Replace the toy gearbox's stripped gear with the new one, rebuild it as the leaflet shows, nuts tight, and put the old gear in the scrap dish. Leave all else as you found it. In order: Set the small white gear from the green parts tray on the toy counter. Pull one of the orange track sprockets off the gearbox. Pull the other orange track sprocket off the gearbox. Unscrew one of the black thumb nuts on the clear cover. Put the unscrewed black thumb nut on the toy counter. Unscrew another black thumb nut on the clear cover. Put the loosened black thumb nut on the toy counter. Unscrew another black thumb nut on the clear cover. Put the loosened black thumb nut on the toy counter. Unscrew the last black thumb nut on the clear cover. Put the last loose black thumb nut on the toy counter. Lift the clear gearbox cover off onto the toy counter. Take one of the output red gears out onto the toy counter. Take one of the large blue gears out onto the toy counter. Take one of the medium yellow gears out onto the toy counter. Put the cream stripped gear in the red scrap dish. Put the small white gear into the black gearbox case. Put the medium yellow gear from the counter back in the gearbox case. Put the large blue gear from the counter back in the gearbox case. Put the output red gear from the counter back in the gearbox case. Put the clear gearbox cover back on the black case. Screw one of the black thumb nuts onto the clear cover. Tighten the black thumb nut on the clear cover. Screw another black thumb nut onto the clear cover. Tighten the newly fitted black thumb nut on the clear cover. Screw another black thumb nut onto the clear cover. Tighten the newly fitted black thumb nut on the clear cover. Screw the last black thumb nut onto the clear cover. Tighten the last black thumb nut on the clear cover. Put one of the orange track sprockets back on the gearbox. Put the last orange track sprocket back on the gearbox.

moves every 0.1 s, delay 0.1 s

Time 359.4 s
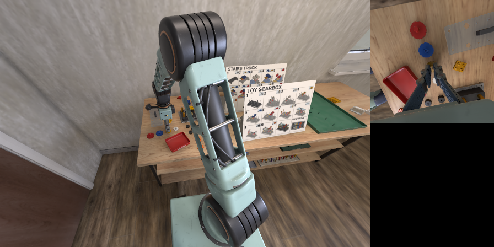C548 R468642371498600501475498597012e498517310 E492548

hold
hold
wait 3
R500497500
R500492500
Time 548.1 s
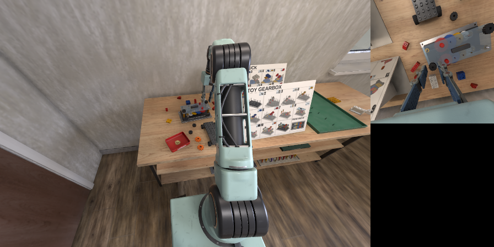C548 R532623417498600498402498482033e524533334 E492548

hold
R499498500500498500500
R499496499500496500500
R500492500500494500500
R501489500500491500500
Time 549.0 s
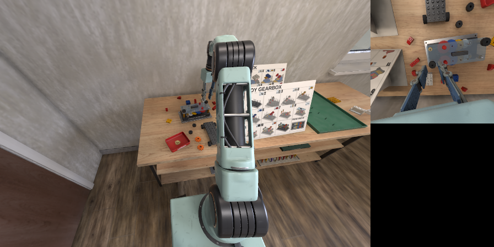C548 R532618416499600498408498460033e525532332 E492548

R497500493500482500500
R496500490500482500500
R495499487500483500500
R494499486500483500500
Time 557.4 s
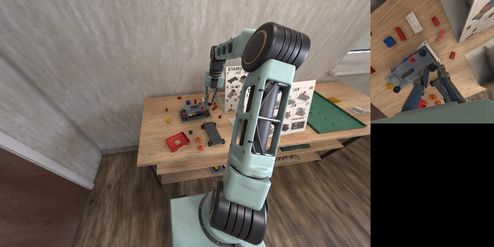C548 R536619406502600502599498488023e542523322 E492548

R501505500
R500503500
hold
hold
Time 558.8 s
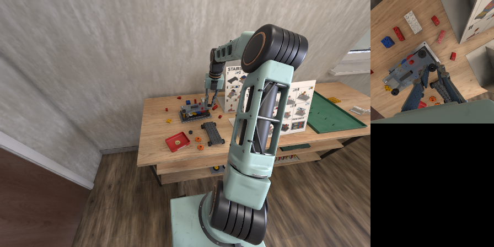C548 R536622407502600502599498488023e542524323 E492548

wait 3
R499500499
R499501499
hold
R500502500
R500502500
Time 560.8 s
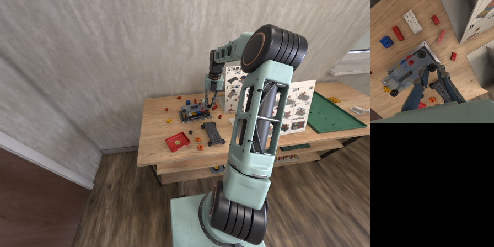C548 R536623407502600502599498487023e542524323 E492548

R498500500500520500500
R498499500500529500500
R499500500500537500500
R499500500500544500500
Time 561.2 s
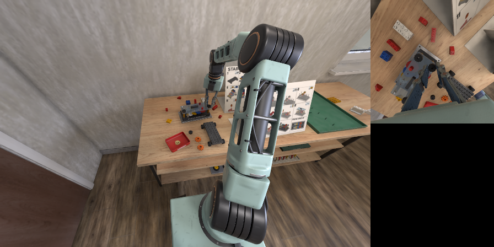C548 R536623406503600501588498453023e540524323 E492548

R499500500500548500500
R499500501500548500500
R499500501500549500500
R498500501500549500500
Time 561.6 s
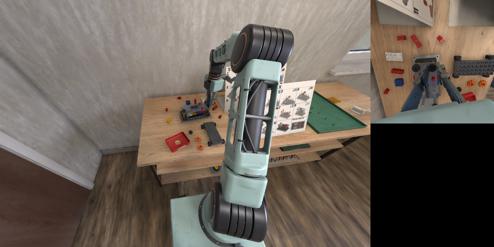C548 R537623405503600499535498406023e535523324 E492548

R498500501500549500500
R499500501500549500500
R499500501500549500500e485501501
R499500502500549500500
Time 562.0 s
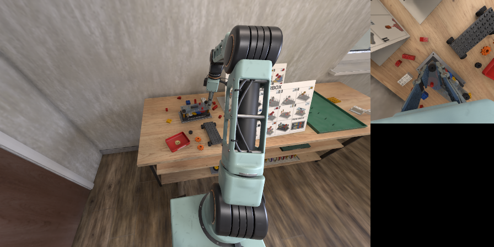C548 R536623405501600497462498407023e530523324 E492548

R498500502500549500500
R498500502501549500500
R498500502501549500500
R498500502500548500500
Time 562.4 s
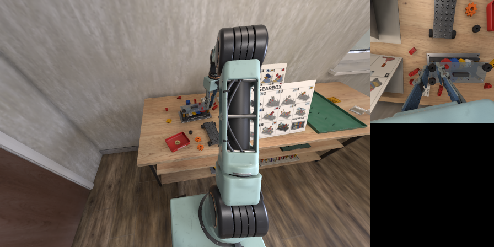C548 R535623404499600497409498459023e525523325 E492548

R498500502500548500500
R499500502501548500500
R499500502501549500500
R499500502501549500500
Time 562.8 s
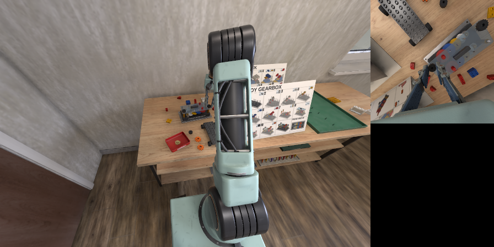C548 R534623405498600498405498531023e520524325 E492548

R499500502501549500500
R499500502500549500500
R499500502500548500500
R500500502501549499500e484504502
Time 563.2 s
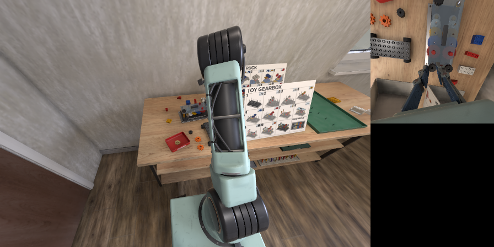C548 R534623406497600500451498587023e515525326 E492548

R500500501501549499500
R500500501500549500500
R500500501500549500500
R499500501500549499500
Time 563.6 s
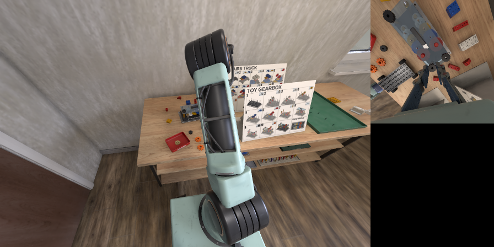C548 R534623406498600502523499597023e510527326 E492548

R499500501500549499500
R499500501500548500500
R500500501500548500500
R499500501500546500500
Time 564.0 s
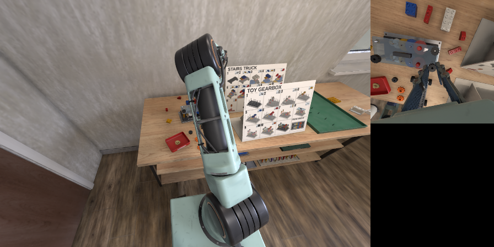C548 R535623407500600502583499555023e504530327 E492548

R499500501500541500500
R499500501500533500500e488508502
R499500501500523500500
R499500501500514500500
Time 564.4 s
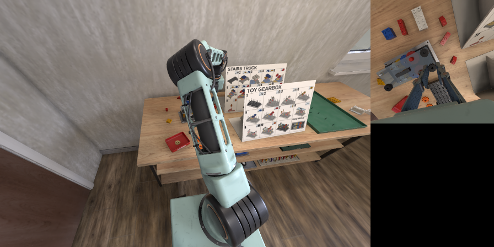C548 R536623407502600502600498501023e499533328 E492548

R499500501500507500500
hold
hold
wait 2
R499500501500499500514
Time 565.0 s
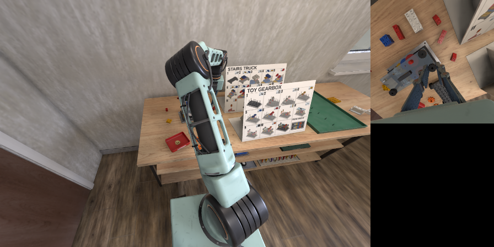C548 R536623407502600501600498491023e498534329 E492548

R499500501500499500510
hold
hold
hold
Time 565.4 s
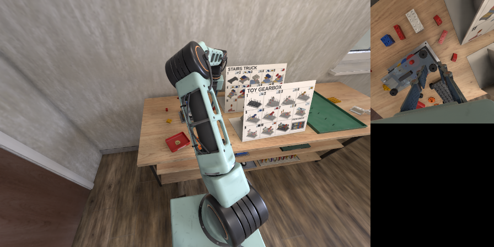C548 R536623407502600501600498492034e498534329 E492548

hold
R500500499500495500500
R500500499500489500500
R500500500500480500500
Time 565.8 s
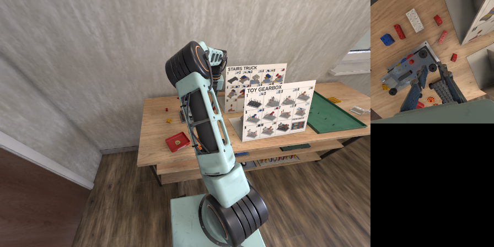C548 R536623407502600501600498495033e498534329 E492548

R500500500500471500500
R500500500500463500500
R500500500500456500500
R500500500500452500500
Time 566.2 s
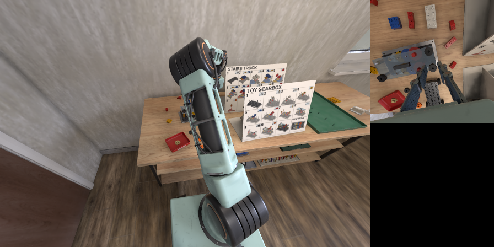C548 R535623407501600502593498536033e502532328 E492548

R500500500501452500500
R500500500500452501500
R500499500500451500500
R500499501500452500500
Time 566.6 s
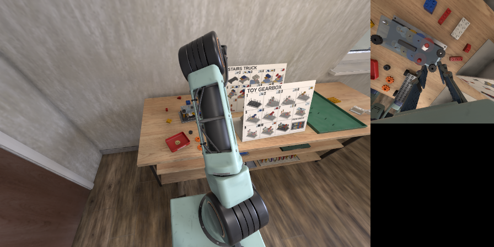C548 R534623407499600502544498590033e507528327 E492548

R500499500500451500500
R501500500500452500500
R500500500500451500500
R500500500500452500500
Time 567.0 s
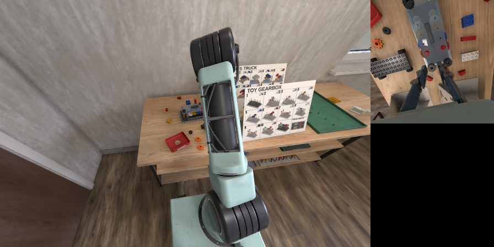C548 R534623406498600501471498596033e513526326 E492548

R500500500500452501500
R500500500500452501500e509499500
R500500500500452500500
R500500500500451499500
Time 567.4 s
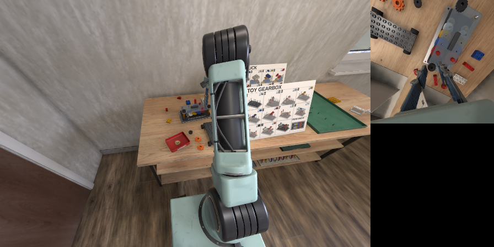C548 R534623405497600500414498551033e518525325 E492548

R500499500500452500500
R500500500500452500500
R500500500500451500500
R500500500500451500500
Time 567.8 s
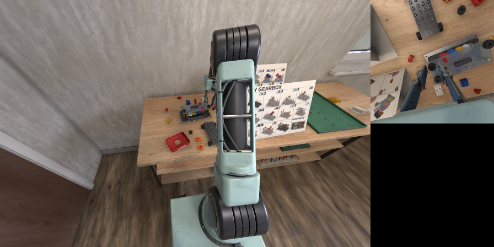C548 R535623405499600498402498479033e523524325 E492548

R500500500500452500500
R500500500500451500500
R500499500500452500500
R500499500500452500500
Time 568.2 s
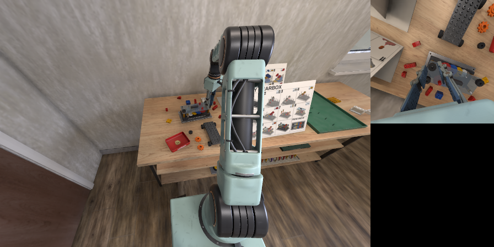C548 R536623405500600498443498418033e528523324 E492548

R500500500500451500500
R501501500500452500500
R501501500500451500500
R500500500500451500500
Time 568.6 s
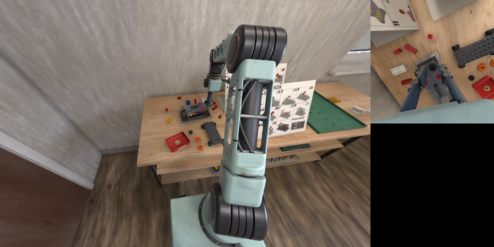C548 R536623405502600499514498401033e533523324 E492548

R500500500500452500500
R500500500500452500500
R500500500500454500500
R500500500500461500500
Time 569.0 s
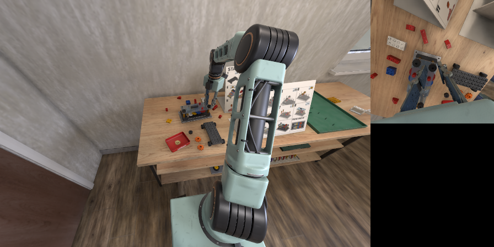C548 R536623406503600500578498437033e538524323 E492548

R500500500500467500500
R500500500500477500500
R500500499500486500500
R499499499500493500500
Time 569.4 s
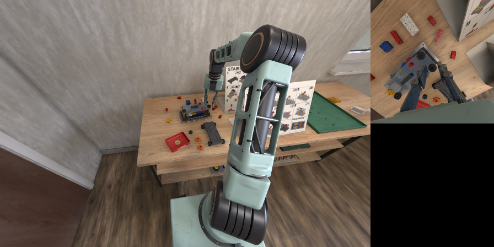C548 R536623407502600502598498482033e542524323 E492548

R500499500
hold
hold
R500500500500500500477
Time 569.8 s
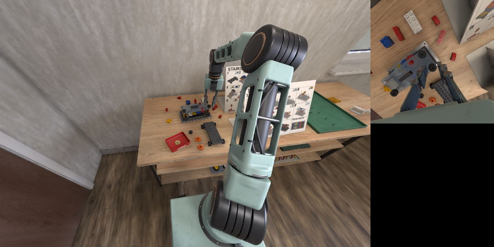C548 R536623407502600502599498489033e542524323 E492548

hold
hold
hold
hold
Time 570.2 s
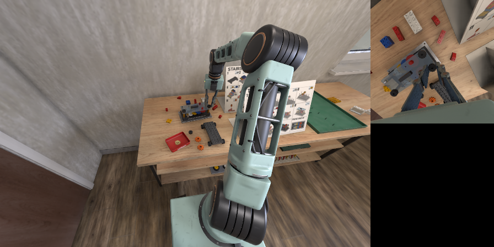C548 R536623407502600502599498489023e543524323 E492548

hold
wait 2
R500500500500505501500
R500501500500512500500
R499501500500520500500
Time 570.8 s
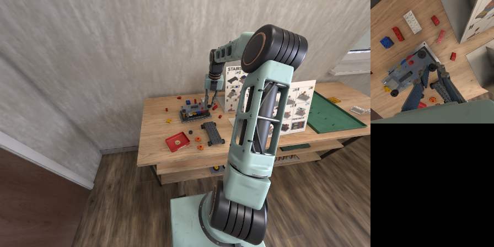C548 R536623407502600502599498486023e542524323 E492548

R500501501500528501500
R499501501500537500500e487499501
R499501501500545500500
R499501501500548500500
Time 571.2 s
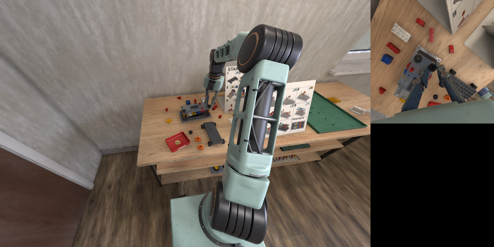C548 R536623406503600500584498446023e539524324 E492548

R499501501500549500500
R498501501500548500500
R498501501500548500500
R498501501500548500500
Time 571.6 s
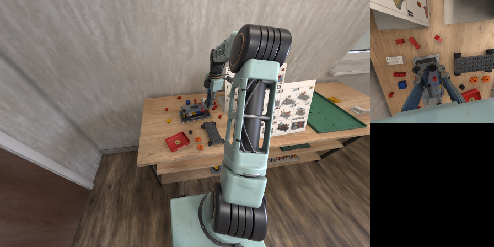C548 R537622405502600498526498403023e534523324 E492548

R498501501500549500500
R498501502500548500500
R498501502500548500500
R498501502501549500500
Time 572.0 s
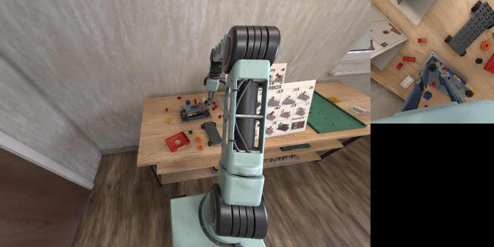C548 R536622405501600497454498411023e529523324 E492548

R498501502501550500500
R498501502500548500500
R498501503500549500500
R499501502501548500500
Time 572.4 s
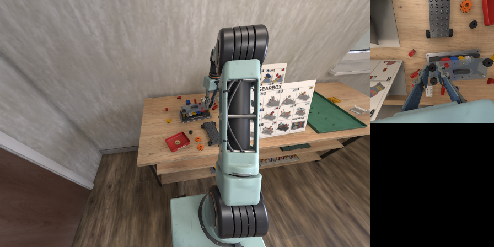C548 R535623404499600497406498467023e524523325 E492548

R499501502501548500500
R499501502500549500500e484503502
R500501503500549499500
R500501503501549499500
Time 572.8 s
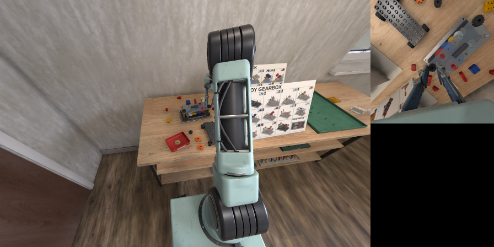C548 R534623405497600499408498539023e519524325 E492548

R500501503501549499500
R500501503501549499500
R501502502501548500500
R501502502500549500500
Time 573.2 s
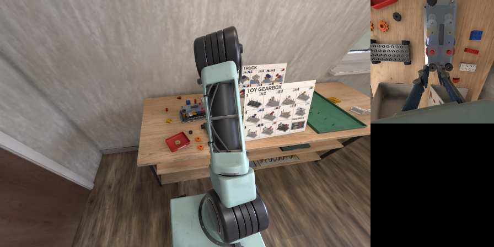C548 R534623406497600501460498591023e513526326 E492548

R500501502500548499500
R500501502500549499500
R500501501500550499500
R500502501500549500500
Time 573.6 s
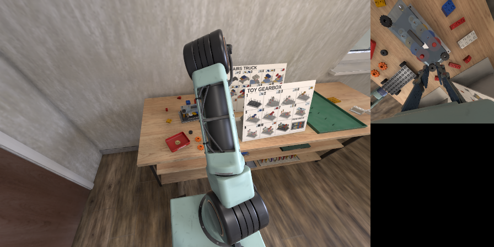C548 R534623407499600502532499595023e508528327 E492548

R500502501500549500500
R500502501500547499500
R500502500500546499500
R500502500500540500500
